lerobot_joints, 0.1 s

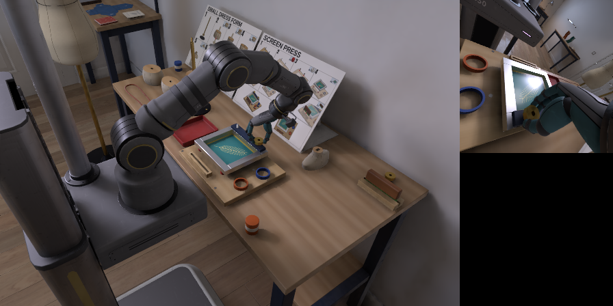R joints 10 51 15 77 15 78 -138, 467 67 81, 0 0 -100, -68 73 0, 24, tips 13 21 104, 18 57 105, 3 57 105. Torso joints 530. Base. Camera -99 -613 762, 42 64 -64, 83 -56 0
{"j1.pos": 10.3, "j2.pos": 51.3, "j3.pos": 15.1, "j4.pos": 77.3, "j5.pos": 15.4, "j6.pos": 78.4, "j7.pos": -137.8, "grip.pos": 30, "thumb_x.pos": 12.7, "thumb_y.pos": 20.8, "thumb_z.pos": 104.3, "index_x.pos": 17.8, "index_y.pos": 57.5, "index_z.pos": 105.2, "middle_x.pos": 3.4, "middle_y.pos": 57.1, "middle_z.pos": 105.2, "t1.pos": 529.9, "forward.pos": 0.0, "left.pos": 0.0, "turn_left.pos": 0.0}

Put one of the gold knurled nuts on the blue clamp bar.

{"j1.pos": 16.8, "j2.pos": 40.1, "j3.pos": 14.4, "j4.pos": 97.6, "j5.pos": 34.4, "j6.pos": 54.7, "j7.pos": -122.1, "grip.pos": 11, "thumb_x.pos": 13.6, "thumb_y.pos": 35.8, "thumb_z.pos": 100.4, "index_x.pos": 17.0, "index_y.pos": 47.9, "index_z.pos": 103.1, "middle_x.pos": 3.6, "middle_y.pos": 52.6, "middle_z.pos": 104.1, "t1.pos": 529.8, "forward.pos": 0.2, "left.pos": 0.0, "turn_left.pos": 0.0}
